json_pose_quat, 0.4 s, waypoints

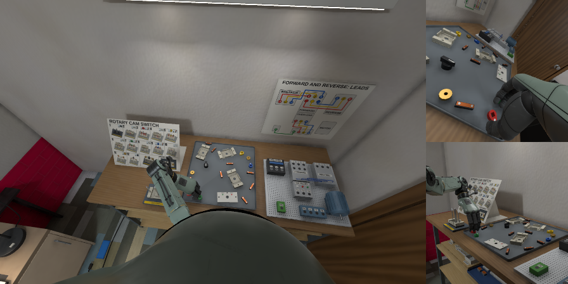R 445 219 26, 0 0 -100, -1 -100 0, 43, tips 20 25 149, 27 87 150, 5 88 150, -16 88 145. Base. Camera 103 16 953, 60 13 -79, 21 -98 0
{"arm": {"position": [0.445, 0.219, 0.026], "rotation": [0.001, 1.000, -0.007, 0.000], "gripper": 0.043, "thumb": [0.020, 0.025, 0.149], "index": [0.027, 0.087, 0.150], "middle": [0.005, 0.088, 0.150], "ring": [-0.016, 0.088, 0.145]}, "base": [0.000, 0.000, 0.000]}

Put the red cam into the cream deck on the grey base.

{"arm": {"position": [0.445, 0.219, 0.010], "rotation": [-0.002, 0.999, -0.049, -0.001], "gripper": 0.041, "thumb": [0.019, 0.026, 0.149], "index": [0.028, 0.086, 0.150], "middle": [0.005, 0.086, 0.150], "ring": [-0.016, 0.087, 0.145]}}
